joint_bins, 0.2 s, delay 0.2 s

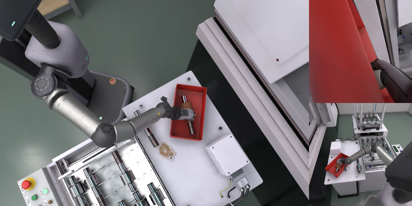R joints 95 29 53 84 -150 -34 76, 641 -76 17, 31 -15 -94, 89 41 22, 5, tips 14 29 102, 20 48 105, 7 45 103, -9 37 47. Torso joints 687. Camera 518 -290 1120, -6 21 -98, 97 26 0

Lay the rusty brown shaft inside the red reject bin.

131 129 127 130 131 128 126 126 128 113 129 128 143 128 128 143 129 128 127 130 128
